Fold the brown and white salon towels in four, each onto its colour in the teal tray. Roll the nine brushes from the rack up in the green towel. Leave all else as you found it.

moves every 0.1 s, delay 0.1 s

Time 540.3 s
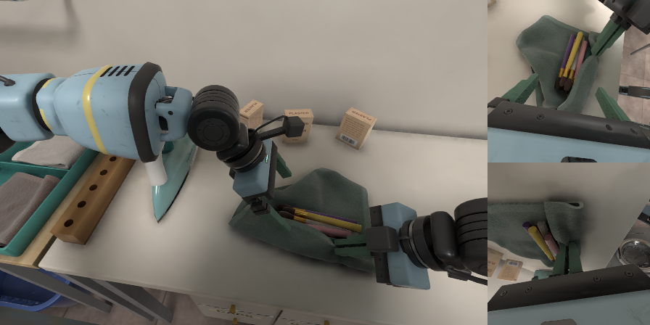C549 R544611294452583529484524404004e635540244 L521599313555583491484500401110e414546310 E509549

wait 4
R500496502497500501500 L502504496
R501490503494500503500e498489502 L504508492
R501487504493499503500 L504509491
R501487504492499503500 L504509492
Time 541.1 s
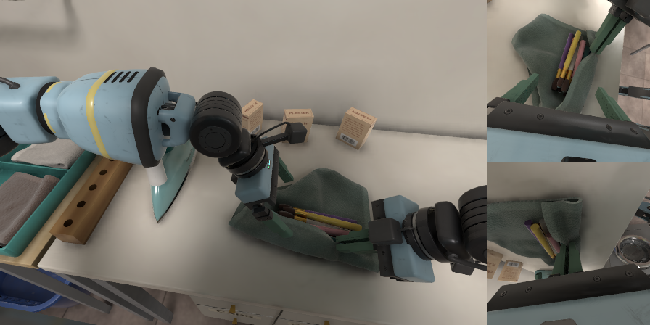C549 R544608295450583524484518403004e635537244 L522601310555583491484500401110e415546310 E509549

R500489505492500503500 L506512492
R501491506492500503500 L508515493
R501492506492500503500 L510516494e510506502
R501492505493500502500 L510516495e511506502
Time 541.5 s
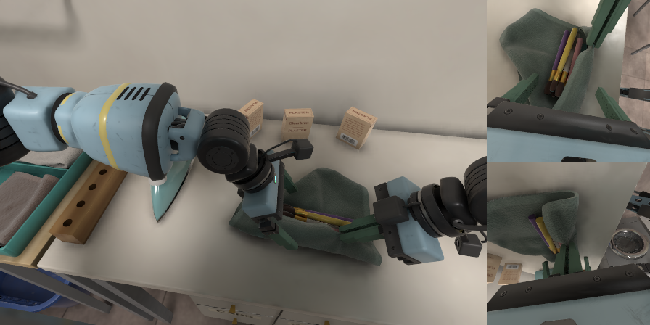C549 R545603297446583514484506402004e634535245 L525606307555583491484500401110e418549311 E509549

R500495503495500501500 L509514496e509507501
L508512497e508507501
R500500501 L508511499e508506501
L507511499500500500491e508506501
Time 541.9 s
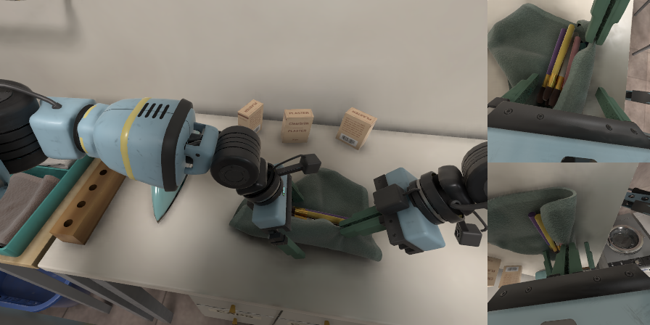C549 R545602298445583509484500401004e633534247 L529613306555583491484500401110e422552311 E509549

R500499501 L505506498
L501503497500500500482
L500501497
R500499499 L499501497499500500491
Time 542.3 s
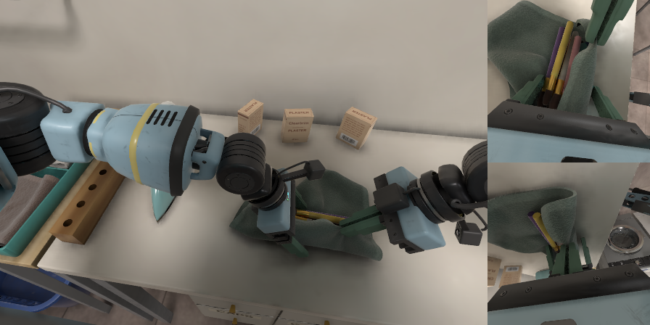C549 R545601298445583509483500401004e633534247 L530614305555583491484500401091e424553311 E509549

L499501496
L500501496500500500493
L500501496
R500500499 L500500496499500500492
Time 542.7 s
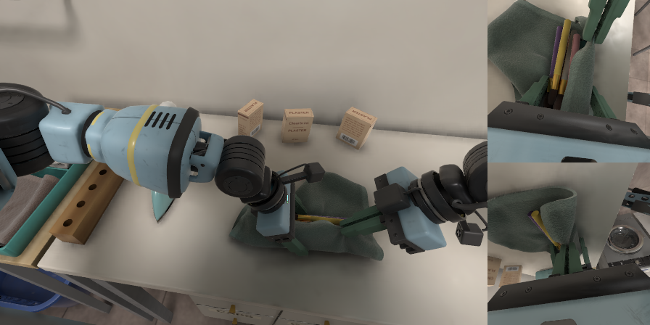C549 R545601298445583509483500401004e633534247 L530615304556583492484501401075e424553311 E509549

L499500497
L499501497499501500493
R500499499 L500501497
L500501497500500500492
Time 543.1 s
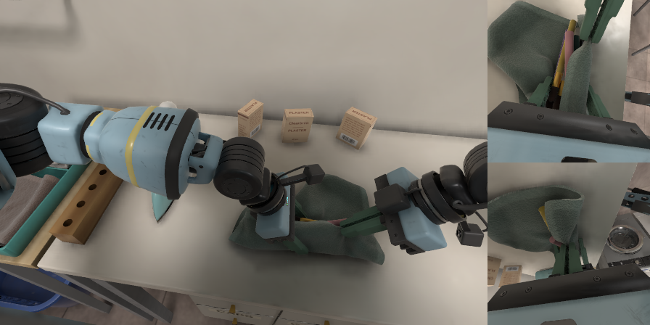C549 R545601298445583509483500401004e633534247 L530614302556582491484500401061e424553311 E509549

L500501497
L500501497
hold
hold
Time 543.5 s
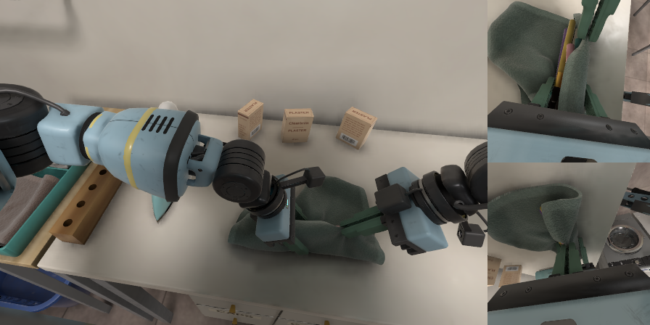C549 R545601298445583509483500401004e633534246 L530614301556582491484500401053e424553311 E509549

hold
L500501500500500501504
hold
L500500500500500500497
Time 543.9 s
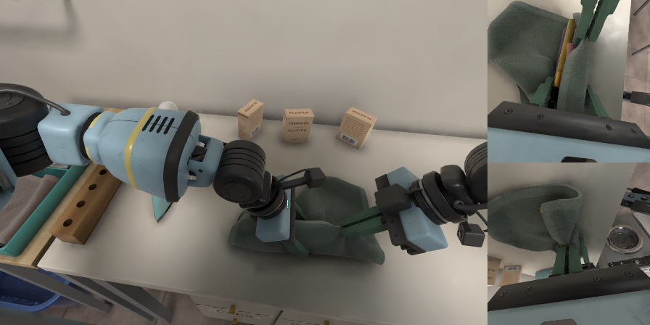C549 R545601298445583509483500401004e633534246 L530615301555583491484500401057e424553311 E509549

hold
L500501500499500500500
L500501500499500500497
hold
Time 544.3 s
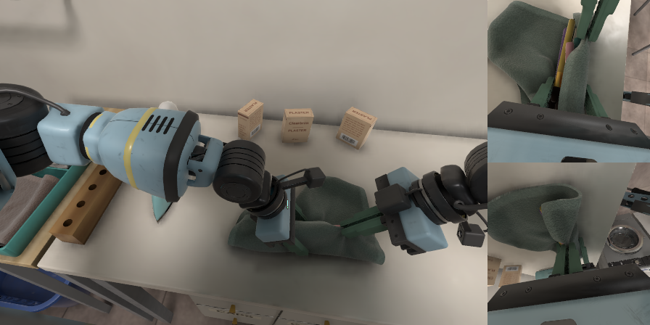C549 R545601298445583509483500401004e633534246 L530614301556583491484500401052e424553311 E509549

hold
hold
hold
hold
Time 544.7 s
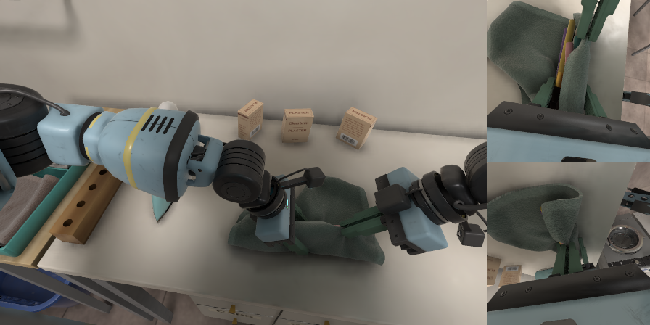C549 R545601298445583509483500401004e633534246 L530614301556582491484500401052e424553311 E509549

L500501500500500500505
hold
hold
L500500500500500501497
